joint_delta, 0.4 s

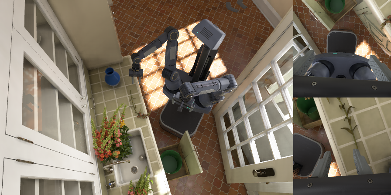R joints 14 -23 -25 117 -5 59 -72, 271 -408 1114, 38 14 -91, 50 -86 8, 44. L joints -48 24 -6 58 -13 111 40, 376 24 1323, 0 0 -100, 0 -100 0, 110. Torso joints 556. Camera 869 100 2443, -35 -25 -90, -50 87 -4

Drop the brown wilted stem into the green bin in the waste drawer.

R465712381379549525298500 L500500500499500501500500
